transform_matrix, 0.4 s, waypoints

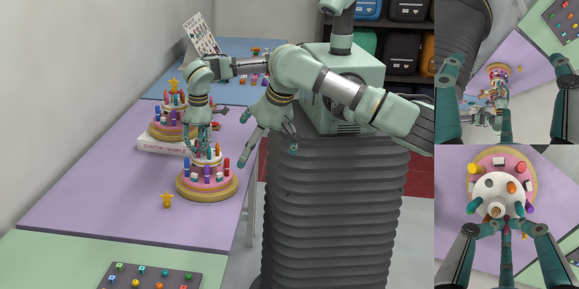R 452 6 157, 1 -1 -100, 27 96 0, 7, tips 0 -12 146, 10 5 146, -10 5 146. L 323 380 341, 17 -39 -91, 61 76 -22, 142, tips 0 82 147, 71 -41 147, -71 -41 147. Base. Camera 511 1413 831, -8 -90 -43, -100 8 1
right matrix: -0.962 0.272 0.011 0.452 0.272 0.962 -0.008 0.006 -0.013 -0.004 -1.000 0.157; gripper: 0.007; thumb: 0.000 -0.012 0.146; index: 0.010 0.005 0.146; middle: -0.010 0.005 0.146
left matrix: -0.772 0.614 0.166 0.323 0.520 0.759 -0.391 0.380 -0.366 -0.215 -0.905 0.341; gripper: 0.142; thumb: 0.000 0.082 0.147; index: 0.071 -0.041 0.147; middle: -0.071 -0.041 0.147
base: 0.000 0.000 0.000

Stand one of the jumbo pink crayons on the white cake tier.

right matrix: -0.962 0.272 0.011 0.452 0.272 0.962 -0.007 0.006 -0.013 -0.004 -1.000 0.156; gripper: 0.011; thumb: 0.000 -0.015 0.146; index: 0.012 0.007 0.146; middle: -0.012 0.007 0.147
left matrix: -0.771 0.614 0.167 0.323 0.521 0.760 -0.390 0.380 -0.366 -0.214 -0.906 0.341
base: 0.000 0.000 -0.001
